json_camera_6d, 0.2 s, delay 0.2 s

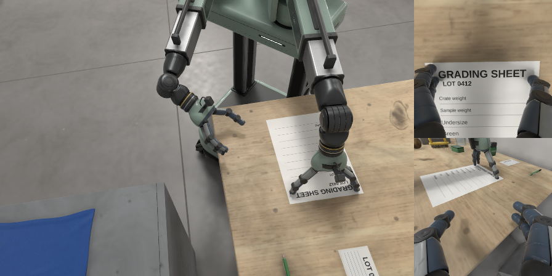R 75 -9 977, 79 61 5, -49 69 -53, 105, tips 0 -61 146, 12 61 147, -12 61 147. L 331 144 906, 11 77 63, -99 10 5, 126, tips 0 87 138, 12 -86 140, -12 -86 139. Camera 1770, -8 -55 -83
{"right": {"position": [0.075, -0.009, 0.977], "rotation": [0.355, -0.391, -0.849, -0.494, 0.693, -0.525], "gripper": 0.105, "thumb": [0.000, -0.061, 0.146], "index": [0.012, 0.061, 0.147], "middle": [-0.012, 0.061, 0.147]}, "left": {"position": [0.331, 0.144, 0.906], "rotation": [0.026, 0.627, -0.779, -0.993, 0.105, 0.052], "gripper": 0.126, "thumb": [0.000, 0.087, 0.138], "index": [0.012, -0.086, 0.140], "middle": [-0.012, -0.086, 0.139]}}

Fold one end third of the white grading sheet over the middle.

{"right": {"position": [0.075, -0.010, 0.977], "rotation": [0.355, -0.391, -0.849, -0.494, 0.692, -0.526], "gripper": 0.106, "thumb": [0.000, -0.062, 0.146], "index": [0.012, 0.061, 0.146], "middle": [-0.012, 0.061, 0.146]}, "left": {"position": [0.330, 0.146, 0.909], "rotation": [0.019, 0.624, -0.781, -0.994, 0.094, 0.050], "gripper": 0.126, "thumb": [0.000, 0.087, 0.138], "index": [0.012, -0.085, 0.139], "middle": [-0.012, -0.085, 0.139]}}
